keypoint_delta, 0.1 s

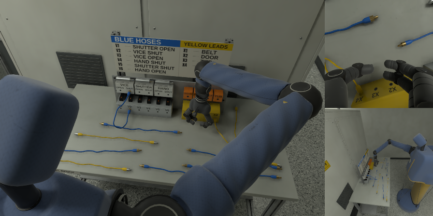R 192 1002 887, 1 100 0, -85 0 53, 22, tips 0 -23 159, 15 22 160, -15 21 160. Base. Camera 1073, 0 71 71, 100 0 0

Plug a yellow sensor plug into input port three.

R449503482495499486506499513t500500500i500500500m500500500
